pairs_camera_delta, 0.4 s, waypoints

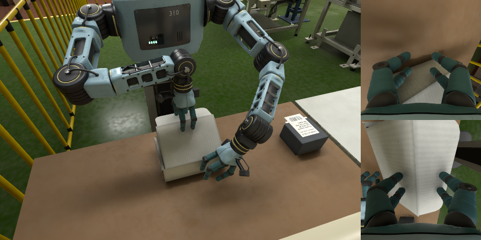R 14 -4 762, 4 74 68, -26 -65 72, 69, tips 18 -42 131, 19 43 131, -19 43 131, -19 -43 131. L 106 181 719, -53 70 48, -81 -24 -54, 40, tips 18 28 131, 19 -28 131, -19 -29 131, -19 28 131. Base. Camera 696, -3 -71 -70

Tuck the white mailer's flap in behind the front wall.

R: position x=+5 y=+13 z=+0 rotation rx=-8.6 ry=+1.8 rz=-2.1 grip=-1 thumb thumb_x=+0 thumb_y=+0 thumb_z=+0 index index_x=+0 index_y=+0 index_z=+0 middle middle_x=+0 middle_y=+0 middle_z=+0 ring ring_x=+0 ring_y=+0 ring_z=+0 | L: position x=+0 y=-10 z=+13 rotation rx=+0.0 ry=-0.1 rz=+0.0 grip=+1 thumb thumb_x=+0 thumb_y=+0 thumb_z=+0 index index_x=+0 index_y=+0 index_z=+0 middle middle_x=+0 middle_y=+1 middle_z=+0 ring ring_x=+0 ring_y=+0 ring_z=+0 | base forward=+0 left=+0 turn_left=+0.0
